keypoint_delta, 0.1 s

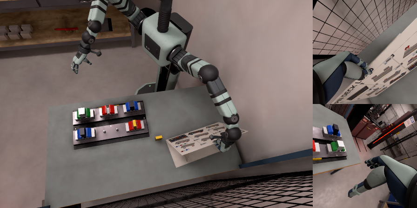R -367 950 659, 0 100 0, -75 0 -67, 81, tips 13 -10 103, 18 89 104, 3 90 105, -11 90 102. L 411 991 227, -15 87 48, -35 -50 80, 0, tips 13 -33 104, 18 -42 105, 6 -43 104, -10 -45 102. Base. Camera 2129, 7 91 41, 100 -8 0

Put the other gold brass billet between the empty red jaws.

R500500500 L504499476501500500501500500t505464477i497524487m498510494r501504498 B500500500
